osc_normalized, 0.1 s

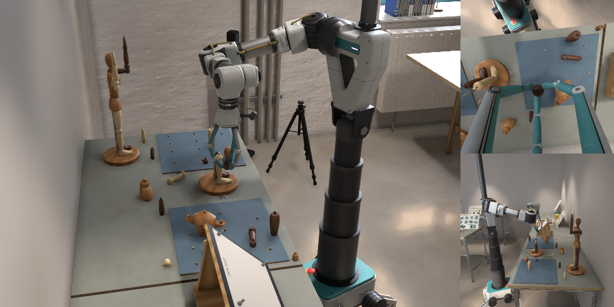R 508 -31 195, 2 2 -100, 83 56 3, 21, tips 0 -14 199, 15 9 199, -16 10 199. Base. Camera 1297 1287 1050, -46 -76 -47, -85 52 0

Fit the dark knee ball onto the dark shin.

[-0.053, -0.119, 0.066, 0.001, 0.002, 0.042, 0.93, 0.000, 0.000, 0.000, -0.003, 0.009, -0.001, -0.001, 0.012, 0.000, 0.000, 0.000, 0.000]
